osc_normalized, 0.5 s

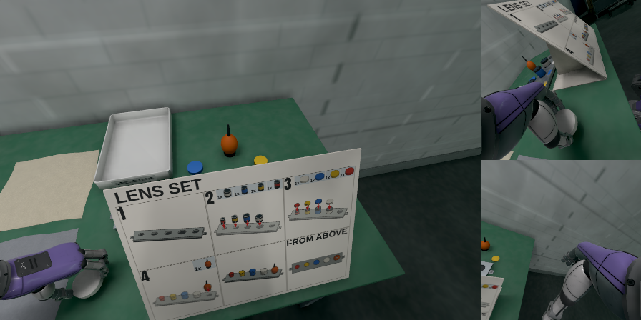R 411 -258 494, 0 0 -100, 100 0 0, 96, tips 15 -12 123, 21 106 124, 4 106 125, -13 107 122. L 168 342 45, 0 0 -100, -82 58 0, 47, tips 15 -14 124, 24 -76 125, 6 -75 125, -10 -41 57. Base. Head 12 50. Camera 140 16 540, 63 13 -77, 21 -98 0

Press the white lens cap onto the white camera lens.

[0.000, 0.000, 0.000, 0.000, 0.000, 0.000, -1.00, 0.000, 0.000, 0.000, 0.000, 0.000, 0.000, 0.000, 0.000, 0.000, 0.000, 0.000, 0.000, 0.358, 0.172, 0.212, 0.002, 0.000, -0.281, 0.34, 0.013, -0.072, -0.039, -0.007, 0.037, -0.012, 0.000, 0.031, -0.012, 0.000, 0.000, 0.000, 0.000, 0.000, 0.000, 0.000, 0.000]
